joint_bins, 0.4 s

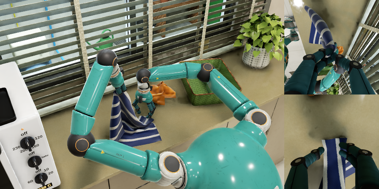R joints 136 30 -85 72 -70 89 37, 525 70 48, 0 1 -100, -83 -56 0, 37, tips 0 -28 145, 12 27 146, -12 27 146. L joints 142 88 -56 98 120 -105 -123, 441 235 325, 33 -31 -89, 94 6 32, 0, tips 0 6 144, 12 -5 147, -12 1 145. Torso joints 361. Base. Camera -439 632 1055, 68 -39 -62, -51 -86 -1

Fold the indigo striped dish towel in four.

128 128 128 128 128 128 128 75 128 128 128 128 128 128 128 128 128 128 128 128 128 128 128 128 0 128 128 128 128 128 128 128 128 128 128 128 128 128
